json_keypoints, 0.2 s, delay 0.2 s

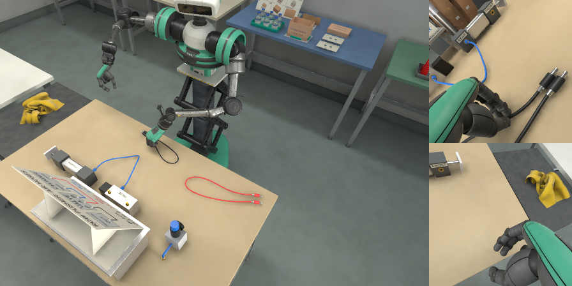R 427 -325 205, -2 43 -90, 63 -70 -34, 25, tips 15 27 124, 24 67 125, 6 67 125, -10 40 66, -22 40 59. L 495 20 16, -2 -5 -100, -91 42 -1, 0, tips 16 -38 126, 25 -50 126, 6 -52 126, -10 -40 66, -21 -39 60. Base. Camera 1206 820 1184, -58 -33 -74, -54 84 4
{"right": {"points": [429.8, -375.8, 313.7, 413.2, -308.7, 213.0, 441.6, -340.3, 197.4], "thumb": [14.8, 26.6, 124.2], "index": [23.6, 67.0, 125.3], "middle": [6.4, 66.9, 125.3], "ring": [-10.1, 40.5, 65.7], "little": [-21.6, 39.5, 59.4]}, "left": {"points": [497.4, 26.9, 136.1, 486.3, 24.7, 16.3, 504.4, 16.3, 16.4], "thumb": [15.6, -37.8, 125.7], "index": [24.8, -50.1, 125.6], "middle": [6.4, -51.8, 126.4], "ring": [-9.9, -40.1, 66.2], "little": [-21.3, -39.2, 59.6]}, "base": [0.0, 0.0, 0.000]}

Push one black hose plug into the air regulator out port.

{"right": {"points": [430.4, -375.6, 313.4, 413.9, -308.7, 212.7, 442.0, -340.0, 197.2], "thumb": [14.9, 26.6, 124.2], "index": [23.6, 67.3, 125.2], "middle": [6.1, 67.4, 125.9], "ring": [-10.1, 40.5, 65.9], "little": [-21.1, 39.6, 58.8]}, "left": {"points": [497.2, 28.3, 133.2, 485.5, 26.2, 13.4, 503.6, 17.8, 13.5], "thumb": [17.3, -65.6, 113.3], "index": [20.5, -38.3, 120.3], "middle": [5.3, -39.9, 118.8], "ring": [-9.9, -40.1, 63.2], "little": [-20.4, -39.3, 56.4]}}
